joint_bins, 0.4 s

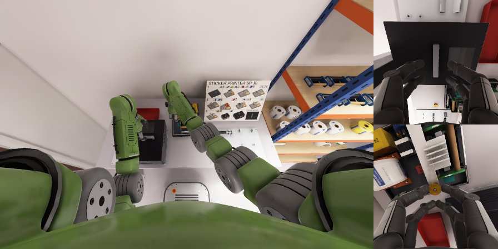R joints -29 37 14 45 140 117 3, 572 78 113, 1 0 -100, -98 22 -1, 20, tips 19 -19 147, 18 18 146, -18 6 146, -18 -6 146. L joints 10 -37 80 69 120 147 -69, 413 254 183, 0 0 -100, 100 0 0, 46, tips 18 31 147, 18 -31 146, -18 -31 147, -18 31 146. Torso joints 847. Base. Head 0 60. Camera 101 1 827, 50 0 -87, 0 -100 0

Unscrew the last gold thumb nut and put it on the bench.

127 120 137 129 126 131 70 11 128 130 127 128 125 126 128 125 126 128 131 126 128 128 128 128 128 128 128 94 128 128 128 128 128 128 128 128 128 128 128 128 128 128 128 128 128 128
